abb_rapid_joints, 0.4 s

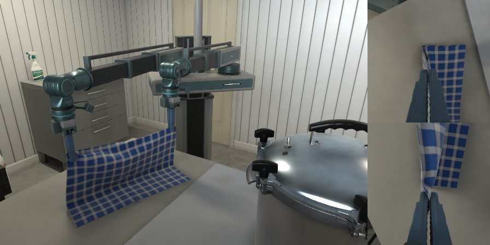R joints 34 201 203 0 -90 29, 719 -617 194, 0 0 -100, 89 46 0, 3. L joints -41 108 136 0 -90 -21, 534 -259 195, 0 0 -100, 89 46 0, 2. Torso joints 705. Camera 1536 -403 597, -92 18 -35, 20 98 -1
T_ROB_R: MoveAbsJ [33.7,200.8,202.8,-0.1,-90.2,29.1], vmax, fine, tool0;
T_ROB_R: g_MoveTo 3.4;
T_ROB_L: MoveAbsJ [-41.5,108.4,135.6,0.2,-89.7,-21.3], vmax, fine, tool0;
T_ROB_L: g_MoveTo 2.5;
Set_torso [704.9];

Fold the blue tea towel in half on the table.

T_ROB_R: MoveAbsJ [34.5,197.8,199.7,0.0,-90.2,28.3], vmax, fine, tool0;
T_ROB_R: g_MoveTo 6.5;
T_ROB_L: MoveAbsJ [-42.6,106.2,133.3,0.3,-89.7,-20.2], vmax, fine, tool0;
T_ROB_L: g_MoveTo 1.6;
